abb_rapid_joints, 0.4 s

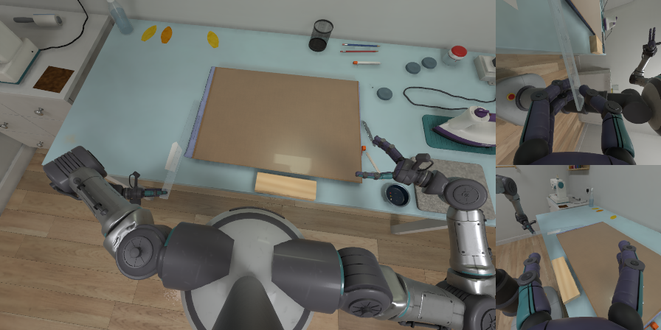R joints 143 111 52 121 -39 -58 30, 277 -239 293, 43 87 -23, 90 -43 5, 83, tips 0 -50 96, 8 49 97, -8 49 97. L joints 96 56 -18 85 49 -86 -20, 184 304 50, 24 -91 -32, -22 -38 90, 3, tips 0 6 96, 8 -10 97, -8 -6 97. Torso joints 305. Camera 36 8 758, 37 5 -93, 14 -99 0
T_ROB_R: MoveAbsJ [142.7,110.8,52.1,120.6,-38.5,-58.3,30.0], vmax, fine, tool0;
T_ROB_R: g_MoveTo 83.2;
T_ROB_R: Set_thumb [0.0,-49.8,96.1];
T_ROB_R: Set_index [7.6,49.0,96.9];
T_ROB_R: Set_middle [-7.6,49.0,96.9];
T_ROB_L: MoveAbsJ [96.4,56.1,-17.6,85.2,49.1,-86.0,-20.1], vmax, fine, tool0;
T_ROB_L: g_MoveTo 3.1;
T_ROB_L: Set_thumb [0.0,6.3,96.3];
T_ROB_L: Set_index [7.6,-10.5,96.9];
T_ROB_L: Set_middle [-7.6,-5.7,96.9];
Set_torso [304.6];

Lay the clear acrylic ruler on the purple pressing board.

T_ROB_L: MoveAbsJ [101.8,57.2,-21.2,88.1,48.0,-86.3,-23.0], vmax, fine, tool0;
T_ROB_L: g_MoveTo 0.0;
T_ROB_L: Set_thumb [0.0,-17.5,77.8];
T_ROB_L: Set_index [7.6,10.2,85.3];
T_ROB_L: Set_middle [-7.6,13.0,85.0];
